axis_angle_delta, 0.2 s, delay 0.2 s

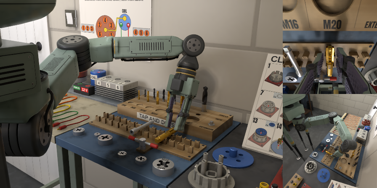R 689 -77 54, -36 0 -93, 1 -100 0, 28. Base. Camera -40 -521 416, 75 59 -30, 62 -78 1

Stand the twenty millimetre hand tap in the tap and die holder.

position: -0.1 0.0 -1.4; rotation: -0.03 0.00 1.00 0.2
base: 0.0 0.0 0.0
